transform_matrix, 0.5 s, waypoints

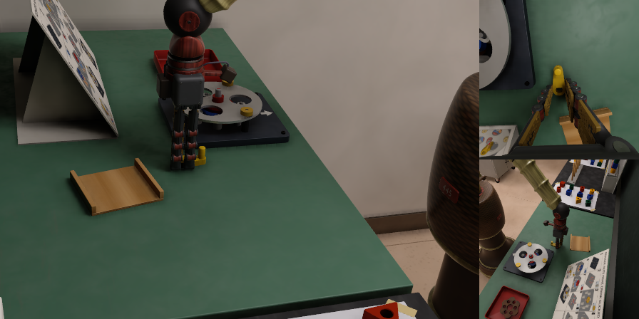R 721 -143 22, 0 0 -100, 2 100 0, 27. Camera 1029 952 693, -31 -80 -51, -95 31 9
matrix: -1.000 0.023 0.002 0.721 0.023 1.000 -0.003 -0.143 -0.002 -0.003 -1.000 0.022; gripper: 0.027

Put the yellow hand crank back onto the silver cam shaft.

matrix: -1.000 0.023 0.003 0.713 0.023 1.000 -0.003 -0.153 -0.003 -0.003 -1.000 0.115; gripper: 0.018
